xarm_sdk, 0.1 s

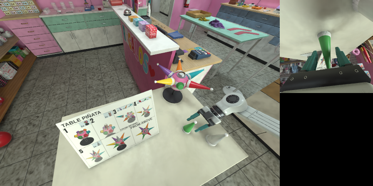R 585 -187 859, 0 71 -71, -100 0 0, 59. Base. Head -20 52. Camera 513 169 1400, 58 -21 -79, -34 -94 0
arm.set_servo_cartesian([585.2, -187.4, 858.9, 179.7, 44.9, -90.3])
arm.set_gripper_position(530)
base.move(0.0, 0.0, 0.0)
head.move(-19.9, 51.9)

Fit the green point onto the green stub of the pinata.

arm.set_servo_cartesian([585.1, -170.4, 845.6, 179.8, 44.9, -90.3])
head.move(-19.9, 51.8)
